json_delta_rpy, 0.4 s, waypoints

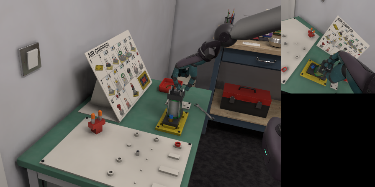R 468 -19 170, -1 0 -100, 100 -8 -1, 14, tips 15 32 124, 24 61 125, 7 61 125, -10 40 66, -22 39 59. Base. Camera 344 881 588, 27 -85 -46, -94 -33 6

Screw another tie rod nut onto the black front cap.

{"arm": {"position": {"x": 1.3, "y": -0.6, "z": 0.3}, "rotation": {"roll": 0.2, "pitch": -0.7, "yaw": 32.3}, "thumb": {"thumb_x": 0.1, "thumb_y": -0.2, "thumb_z": 0.0}, "index": {"index_x": 0.0, "index_y": 0.1, "index_z": 0.0}, "ring": {"ring_x": 0.0, "ring_y": 0.0, "ring_z": 0.1}, "little": {"little_x": 0.5, "little_y": 0.0, "little_z": -0.4}}}
